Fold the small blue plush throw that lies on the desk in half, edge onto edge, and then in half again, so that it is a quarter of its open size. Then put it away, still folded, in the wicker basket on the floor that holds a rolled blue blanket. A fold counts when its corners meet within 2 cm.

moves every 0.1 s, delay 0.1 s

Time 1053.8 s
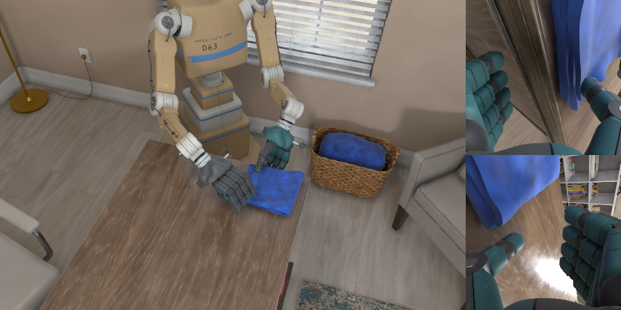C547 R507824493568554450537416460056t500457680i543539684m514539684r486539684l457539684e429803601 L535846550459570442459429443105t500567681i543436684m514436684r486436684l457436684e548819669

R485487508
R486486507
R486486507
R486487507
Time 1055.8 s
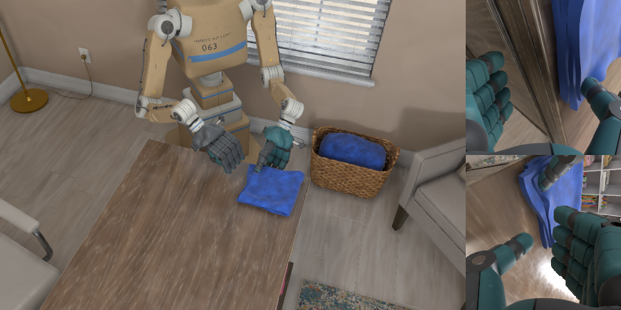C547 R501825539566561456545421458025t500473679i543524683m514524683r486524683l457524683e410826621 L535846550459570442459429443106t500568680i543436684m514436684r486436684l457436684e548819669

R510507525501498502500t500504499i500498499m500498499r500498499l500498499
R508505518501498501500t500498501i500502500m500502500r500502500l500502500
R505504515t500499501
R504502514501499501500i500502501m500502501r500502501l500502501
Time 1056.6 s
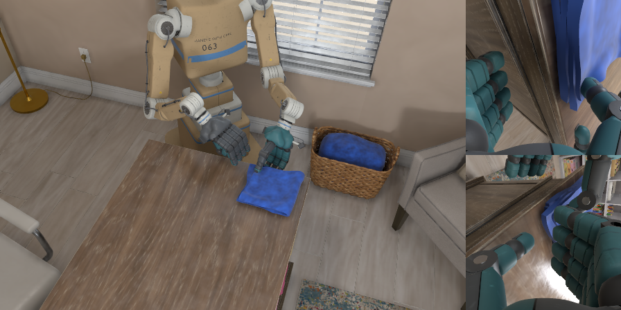C547 R506829552565563459548423458026t500473680i543524684m514524684r486524684l457524684e417834630 L535846550459570442459429442105t500567680i543436684m514436684r486436684l457436684e548819668

R500498501
hold
Lt500497501
hold
R501498500 L502496502
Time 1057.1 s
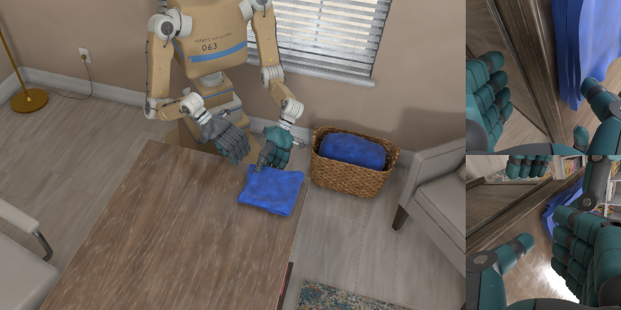C547 R506829552565563459548423458026t500473680i543524684m514524684r486524684l457524684e416834629 L535846550459570442459429442106t500568680i543436684m514436684r486436684l457436684e548819668

R502499499499500499500 L504488501
R503500498498499498500 L508482499
R504501497498500497500 L514481498500499499500
R506501496 L519486497500498500500t500501500
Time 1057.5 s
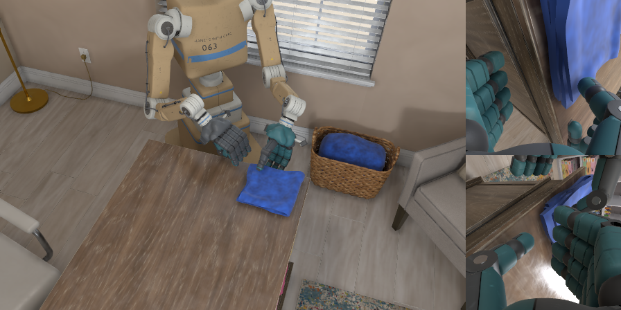C547 R507830551567561458546421459026t500473680i543524684m514524684r486524684l457524684e416834630 L538841549460571442459430442103t500565681i543436684m514436684r486436684l457436684e551816667

R507502496499500498500 L521491497500498500500
R506501496 L520496497500498500500
R504500497499500498500 L516497498
R504499498 L513498500500499500500
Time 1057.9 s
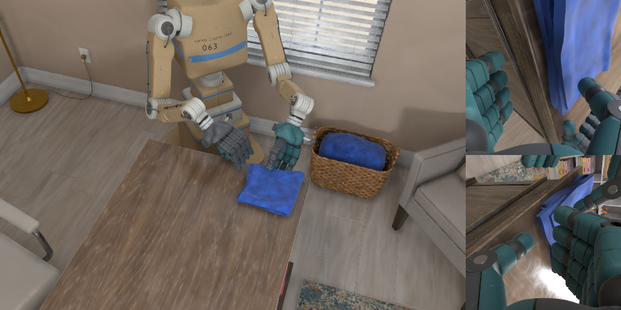C547 R509831548569559457544419460026t500473680i543524684m514524684r486524684l457524684e418834631 L547839547461571441461430441104t500566681i543436684m514436684r486436684l457436684e556813665

R503500499499500499500 L511498500
R504499498 L509498500499499500500
R503500498 L509498500
R503500498499500500500 L510499501500499500500
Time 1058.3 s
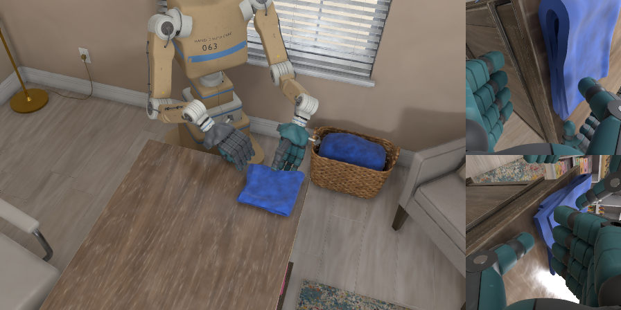C547 R511832547569558457543419461026t500473680i543524684m514524684r486524684l457524684e419835631 L551839546462571440462429440104t500566681i543436684m514436684r486436684l457436684e559811665

R503500498499500499500 L510499501500499500500
R503499499 L507499501
hold
L501498502
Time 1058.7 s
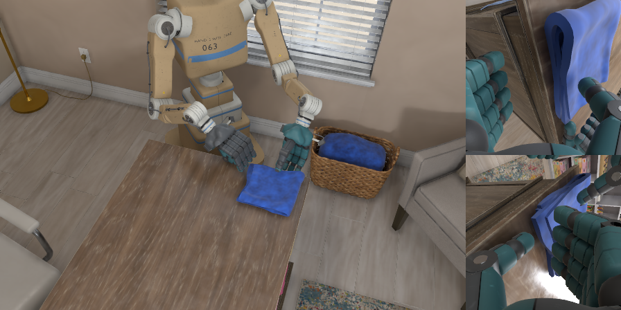C547 R512832546570557457542418461026t500473680i543524684m514524684r486524684l457524684e420835631 L554839546463571440462430440104t500566681i543436684m514436684r486436684l457436684e560810665

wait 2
R504500499
R507501497
R509500498
R508499499
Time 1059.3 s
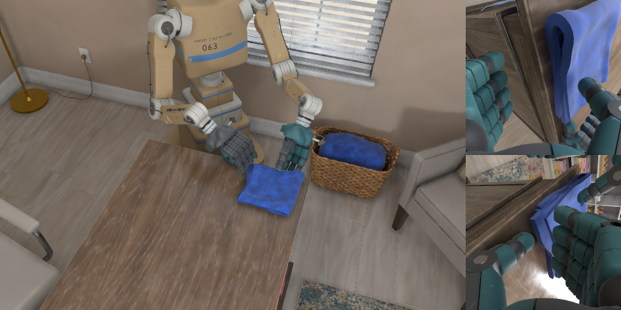C547 R514833545570557457542418461026t500473680i543524684m514524684r486524684l457524684e423835630 L554839546463571440462430440104t500566681i543436684m514436684r486436684l457436684e560810665

R507499499
R507499499
R507499499t500499500
R506499499
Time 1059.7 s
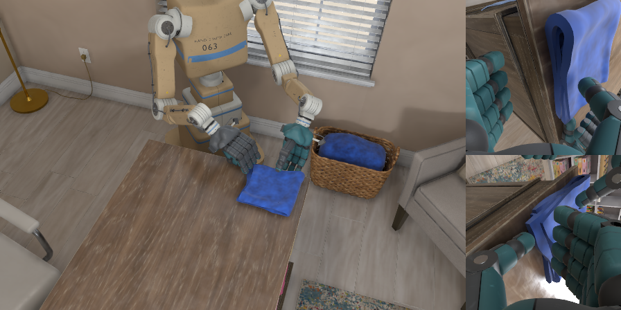C547 R517833544570557457543418461025t500473680i543524684m514524684r486524684l457524684e426834630 L554839546463571440462430440104t500566681i543436684m514436684r486436684l457436684e560810665

R504499500
hold
hold
hold
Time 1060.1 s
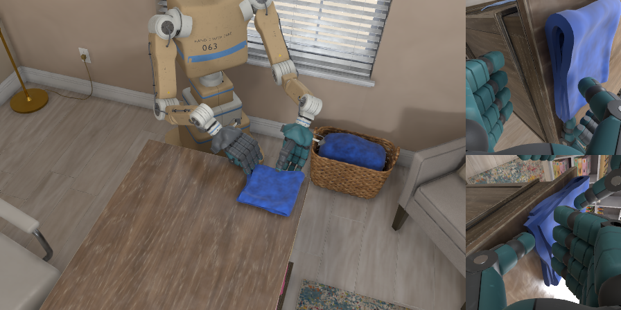C547 R518833544570557457543418461025t500474680i543524684m514524684r486524684l457524684e427834629 L554839546463571440462430440104t500566681i543436684m514436684r486436684l457436684e560810665

R503499500t500498501
R505499500
R506499499t500497501
R505499499
R504499500
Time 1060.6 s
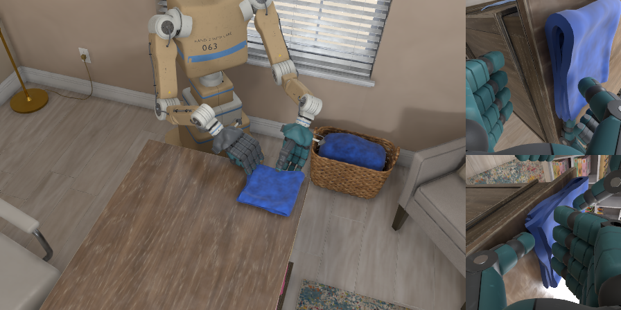C547 R520833543570557457543418461025t500473680i543524684m514524684r486524684l457524684e429834629 L554839546463571440462430440104t500566681i543436684m514436684r486436684l457436684e560810665

hold
hold
hold
R493499504501498503500t500501500i500499500m500499500r500499500l500499500
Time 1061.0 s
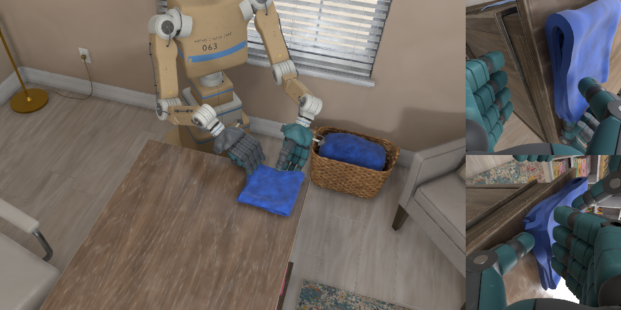C547 R521833543570557457543418461026t500473680i543524684m514524684r486524684l457524684e430834629 L554839546463571440462430440104t500566681i543436684m514436684r486436684l457436684e560810665

R486498507502495506500t500505498i500497499m500497499r500497499l500497499
R486496507502493509500t500511496i500495498m500495498r500495498l500495498
R491495505503493510500t500517494i500492498m500492498r500492498l500492498
R495496504503493511500
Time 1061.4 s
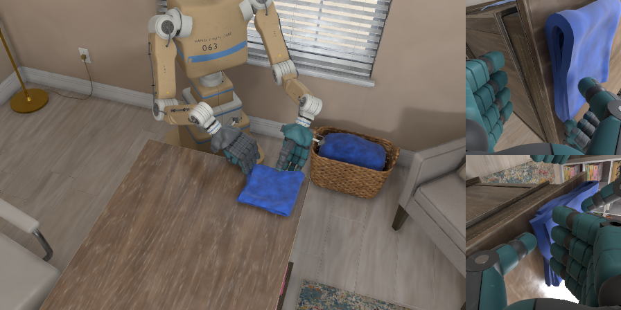C547 R516833545566567465555426463013t500481678i543520682m514520682r486520682l457520682e427830624 L554839546463571440462430440104t500566681i543436684m514436684r486436684l457436684e560810665

R497498503503493512500t500496502i500501501m500501501r500501501l500501501
R499498503503494510500t500491504
R501498502502495508500
R501498502502495507500
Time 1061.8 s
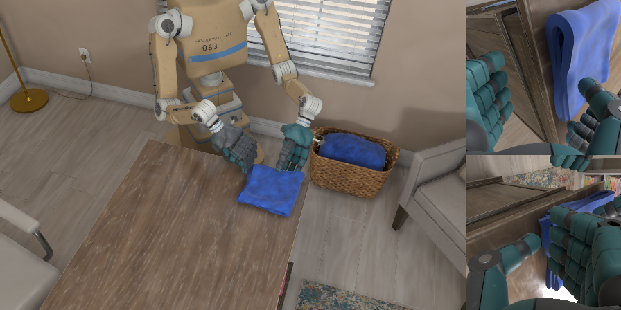C547 R515833546558577474569436466015t500480679i543520683m514520683r486520683l457520683e431825618 L554839546463571440462430440104t500566681i543436684m514436684r486436684l457436684e560810665

R502498502502496506500
R501499502501496506500
R501499502501496506500
R501499502501496506500
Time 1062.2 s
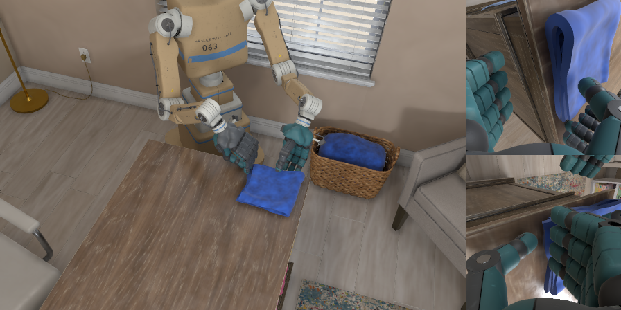C547 R515834546552583479577444469018t500477680i543521683m514521683r486521683l457521683e436821615 L554839546463571440462430440104t500566681i543436684m514436684r486436684l457436684e560810665

R502498502501497505500
R501499502501498503500
hold
hold
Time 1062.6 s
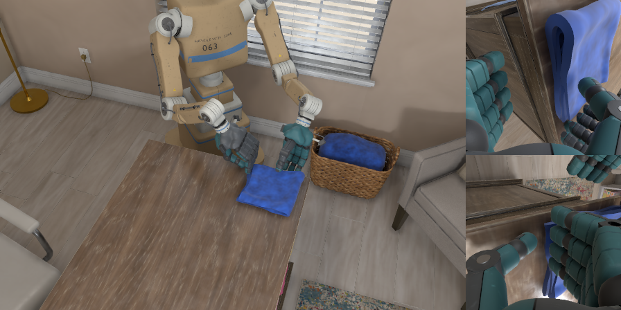C547 R515834546549585482580448471018t500477680i543521683m514521683r486521683l457521683e438819614 L554839546463571440462430440104t500566681i543436684m514436684r486436684l457436684e560810665

hold
R500498501
hold
R500498500
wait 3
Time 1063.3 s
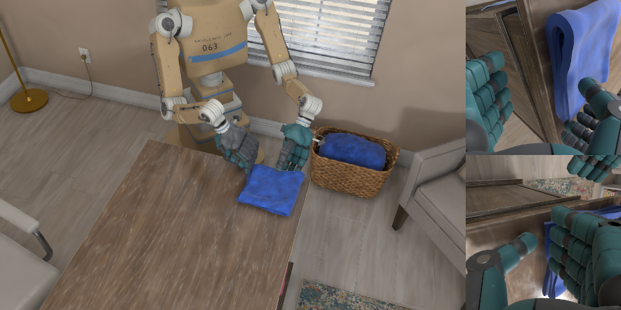C547 R515834546549585482580448471018t500477680i543521683m514521683r486521683l457521683e438819613 L554839546463571440462430440104t500566681i543436684m514436684r486436684l457436684e560810665

R504500501500500501500
R507501500500500502500
R508501500
R507500500
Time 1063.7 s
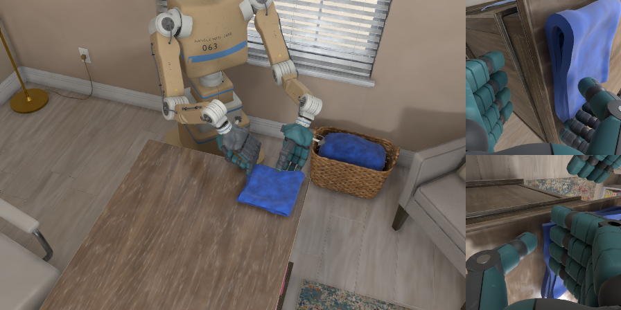C547 R518835546548586483581449471018t500477680i543521683m514521683r486521683l457521683e441818613 L554839546463571440462430440104t500566681i543436684m514436684r486436684l457436684e560810665

R506500499
R506500499
R506500500t500498500
R506499500t500498501
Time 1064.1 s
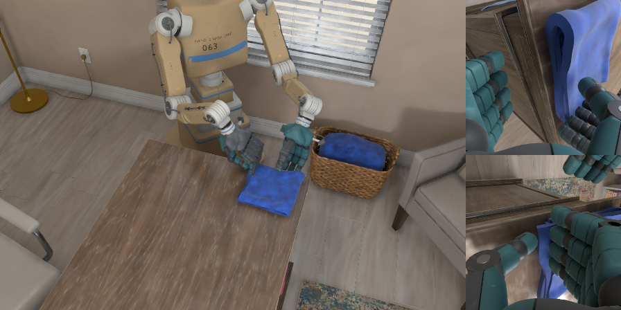C547 R520835545547586482581450471017t500478680i543521683m514521683r486521683l457521683e443817613 L554839546463571440462430440104t500566681i543436684m514436684r486436684l457436684e560810665

R506499500
R506499500
R506500500t500497501
R506500499
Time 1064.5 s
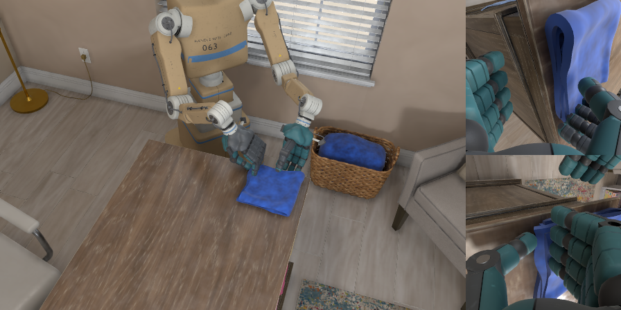C547 R522835544547586483581450471018t500477680i543521683m514521683r486521683l457521683e446816613 L554839546463571440462430440104t500566681i543436684m514436684r486436684l457436684e560810665

hold
hold
hold
R502500501t500497501
R504499500
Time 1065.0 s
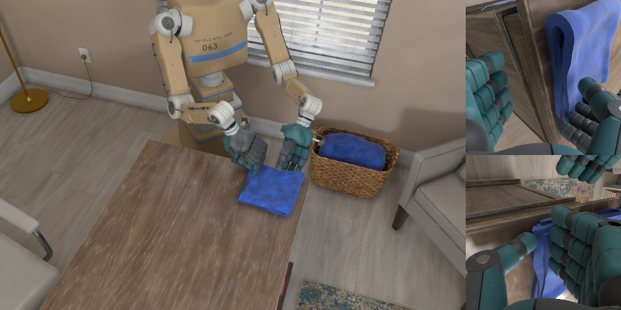C547 R523835544547586482581450471018t500477680i543521683m514521683r486521683l457521683e447816612 L554839546463571440462430440104t500566681i543436684m514436684r486436684l457436684e560810665

R505499500
R505499500
R503499501
Rt500498501
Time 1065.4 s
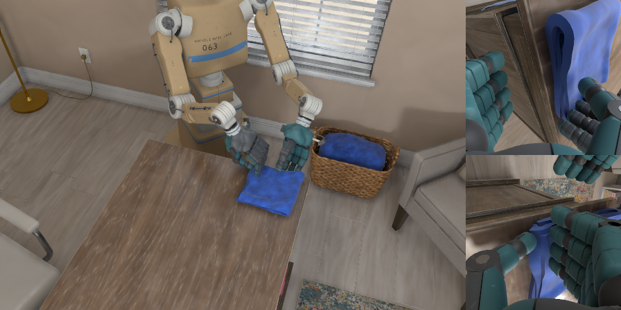C547 R525835543547586482581450471019t500476680i543521683m514521683r486521683l457521683e448815612 L554839546463571440462430440104t500566681i543436684m514436684r486436684l457436684e560810665

hold
hold
R498499502498500494500
R495499503496500487500t500499501
R491499504495501485500
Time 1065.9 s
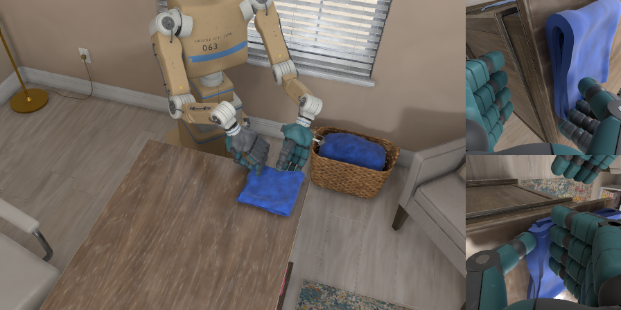C547 R525834543552583481578444472019t500475681i543521683m514521683r486521683l457521683e443819614 L554839546463571440462429440104t500566681i543436684m514436684r486436684l457436684e560810665

R488498505495502486500
R487497506496502488500
R486497505496502491500
R487497505497501494500t500501500
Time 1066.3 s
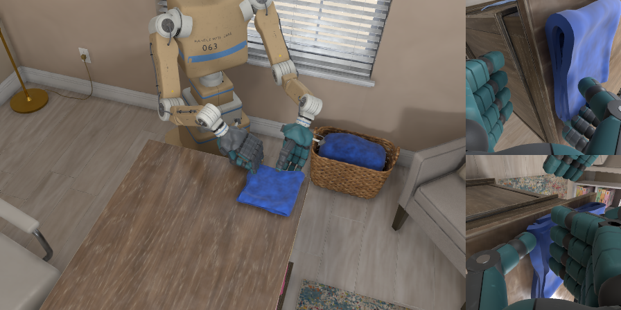C547 R520834545566570474565429474020t500475681i543521683m514521683r486521683l457521683e430827620 L554839546463571440462430440104t500566681i543436684m514436684r486436684l457436684e560810665

R489497505499500496500t500501499
R494497503500500498500
hold
hold
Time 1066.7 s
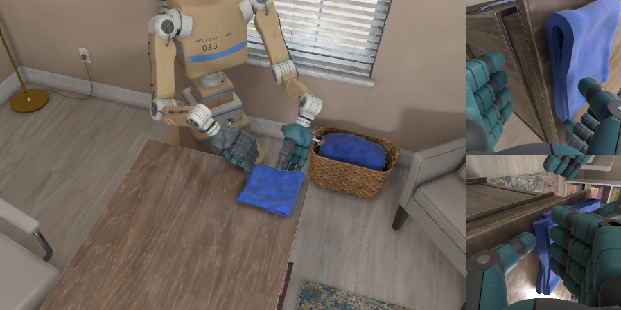C547 R516833546569566472562425475019t500476681i543521683m514521683r486521683l457521683e425828621 L554839546463571440462430440104t500566681i543436684m514436684r486436684l457436684e560810665

hold
R500498502
hold
R500498503
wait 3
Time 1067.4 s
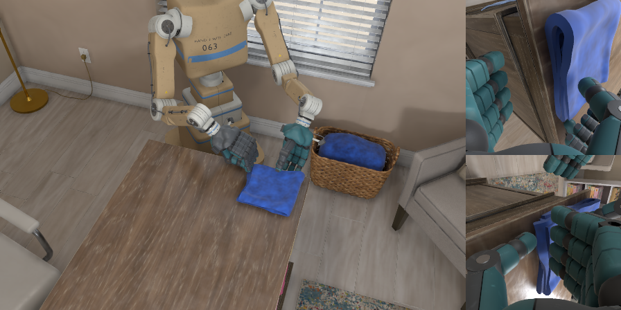C547 R516833546569566472562425475019t500476680i543521683m514521683r486521683l457521683e425828622 L554839546463571440462430440104t500566681i543436684m514436684r486436684l457436684e560810665

R503500500502498506500
R506501499504497513500
R509500498505498515500
R509500499505499513500
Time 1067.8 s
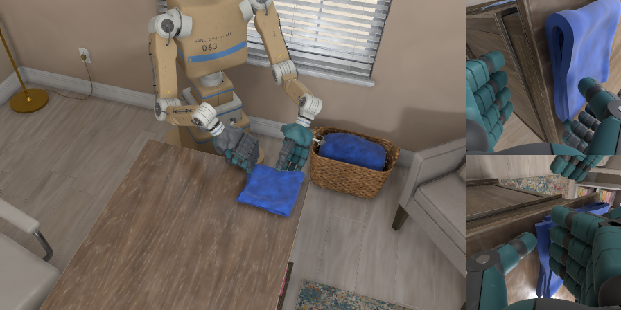C547 R518834545560577478572436474018t500476680i543521683m514521683r486521683l457521683e434823617 L554839546463571440462430440104t500566681i543436684m514436684r486436684l457436684e560810665

R509500499504500510500
R508499499502500508500
R508499499
R507499499
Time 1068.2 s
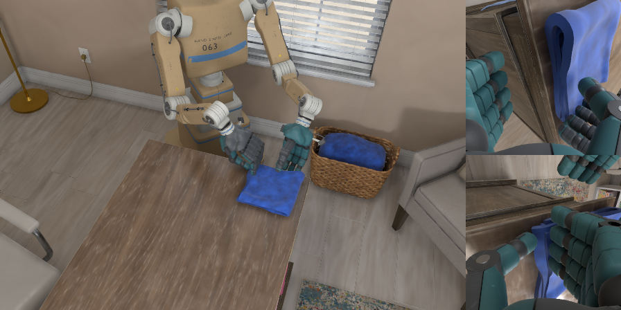C547 R522835544550584482580446472018t500477680i543521683m514521683r486521683l457521683e443818613 L554839546463571440462430440104t500566681i543436684m514436684r486436684l457436684e560810665

R506498500
R507498500500500500500
R506498499t500498501
R505498499
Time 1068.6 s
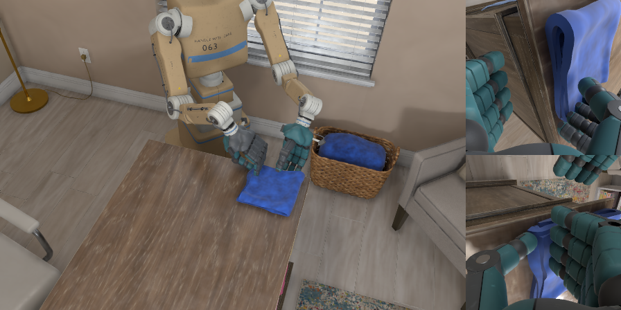C547 R524835544550585482580447472018t500477680i543521683m514521683r486521683l457521683e446817613 L554839546463571440462430440104t500566681i543436684m514436684r486436684l457436684e560810665

hold
hold
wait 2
R501499501501501505500
R502499501503501509500
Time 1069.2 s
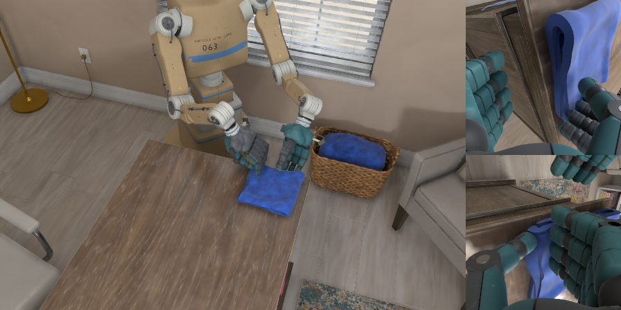C547 R525835543549585482580447471018t500477680i543521683m514521683r486521683l457521683e448815612 L554839546463571440462430440104t500566681i543436684m514436684r486436684l457436684e560810665

Rt500498501
R500499502501500502500
Rt500498501
hold
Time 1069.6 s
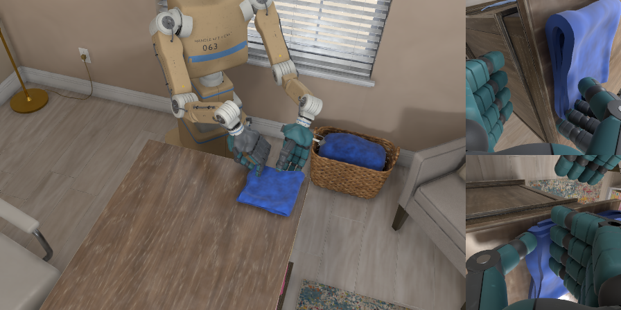C547 R526835543543589484584454469018t500477680i543521683m514521683r486521683l457521683e451813611 L554839546463571440462429440104t500566681i543436684m514436684r486436684l457436684e560810665

hold
R499499501499500498500t500502500i500498500m500498500r500498500l500498500
R497499502498500496500t500504500i500496500m500496500r500496500l500496500
R496500502497500494500
